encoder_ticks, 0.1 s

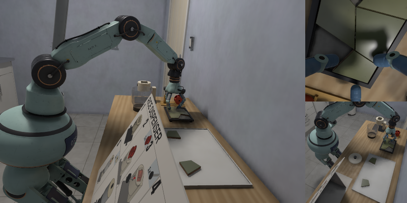R joints -27 45 71 -8 56 -143, 530 277 31, 1 -3 -100, -100 9 -2, 59, tips 0 -37 140, 33 18 139, -32 18 139. Torso joints 215. Base. Camera 322 -802 419, 8 95 -32, 100 -6 7
1736,2561,2852,1956,2682,419,59,0,-37,140,33,18,139,-32,18,139,215,0,0,2048

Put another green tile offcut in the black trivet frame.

1739,2546,2867,1957,2676,423,59,0,-38,140,32,18,139,-33,18,140,215,0,0,2048
